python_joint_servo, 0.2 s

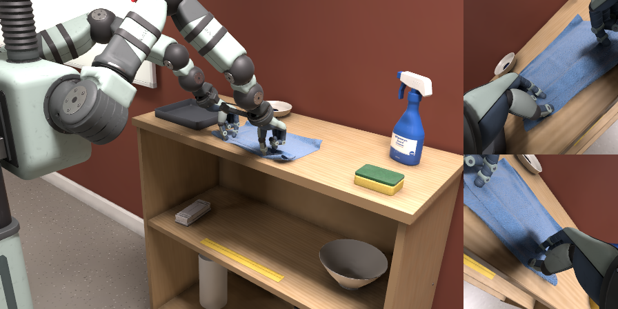R joints 139 -8 -33 115 -31 11 -2, 518 -310 893, 2 0 -100, 100 -9 2, 7, tips 13 25 104, 13 53 105, 5 36 63, -8 33 55. L joints 114 -13 64 75 51 5 -1, 537 -156 893, -3 -21 -98, -99 12 1, 8, tips 13 -25 105, 13 -53 105, 5 -37 63, -8 -34 56. Torso joints 653. Camera -395 -964 1361, 70 60 -39, 65 -76 1
right.servo_j([2.422, -0.137, -0.571, 2.016, -0.545, 0.190, -0.026])
right.gripper.move(0.007)
right.move_thumb(0.013, 0.025, 0.104)
right.move_index(0.013, 0.053, 0.105)
right.move_middle(0.005, 0.036, 0.063)
right.move_ring(-0.008, 0.033, 0.055)
left.servo_j([1.991, -0.219, 1.119, 1.307, 0.882, 0.087, -0.015])
left.gripper.move(0.008)
left.move_thumb(0.013, -0.025, 0.105)
left.move_index(0.013, -0.053, 0.105)
left.move_middle(0.005, -0.037, 0.063)
left.move_ring(-0.008, -0.034, 0.056)
torso.move(0.653)

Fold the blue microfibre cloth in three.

right.servo_j([2.415, -0.134, -0.569, 2.001, -0.541, 0.183, -0.021])
right.gripper.move(0.017)
right.move_thumb(0.012, 0.017, 0.104)
right.move_index(0.012, 0.061, 0.105)
left.servo_j([1.985, -0.224, 1.112, 1.287, 0.876, 0.079, -0.026])
left.gripper.move(0.017)
left.move_thumb(0.012, -0.018, 0.104)
left.move_index(0.012, -0.061, 0.105)
left.move_middle(0.005, -0.036, 0.063)
